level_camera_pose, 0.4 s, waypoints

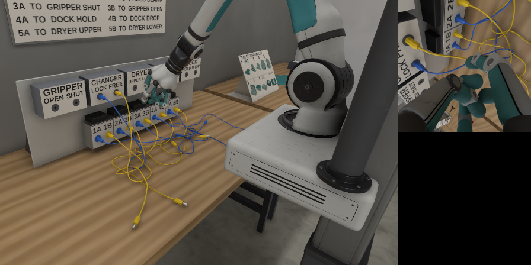R -155 360 955, -56 82 11, 17 25 -95, 32, tips 0 29 99, 15 -5 147, 16 22 108, -9 13 147, 15 4 119. Base. Camera 593, 4 45 89, 100 -9 0
R461590489444582511517525405032t500500500i500500500m500500500r500500500l500500500 B500500500

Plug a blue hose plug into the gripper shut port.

R486611510452584525515536408032t500499502l502501497
